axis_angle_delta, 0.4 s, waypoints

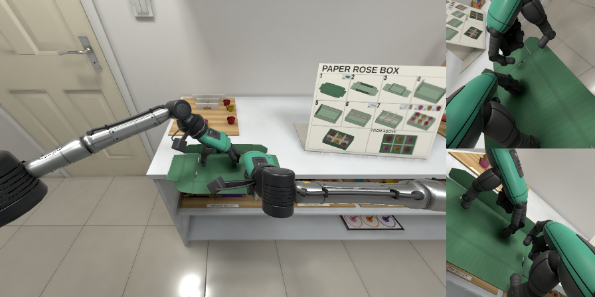R 502 -69 811, 28 0 -96, 96 1 28, 34, tips 15 14 109, 15 80 110, 6 44 74, -10 40 66, -22 39 59. L 564 16 796, 6 1 -100, 0 100 1, 84, tips 15 3 124, 23 -96 125, 6 -96 125, -10 -40 66, -22 -39 59. Base. Head 0 27. Camera 201 1 1192, 74 0 -67, 0 -100 0

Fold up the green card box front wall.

right position: -1.5 -0.1 -3.6; rotation: 0.02 -1.00 -0.08 7.2; thumb: 0.0 0.0 0.1; index: 0.0 -0.1 0.1; middle: 0.0 0.0 0.0; ring: 0.0 0.0 0.0; little: 0.0 0.0 0.0
left position: 0.0 0.1 -0.9; rotation: 0.97 0.20 0.09 1.7; gripper: 8.6; thumb: 0.0 0.0 0.0; index: 0.1 0.0 0.1; middle: 0.0 -0.4 0.1; ring: 0.0 0.0 0.0; little: 0.0 0.0 0.1
base: 0.0 0.0 0.0
head: -0.1 -0.1
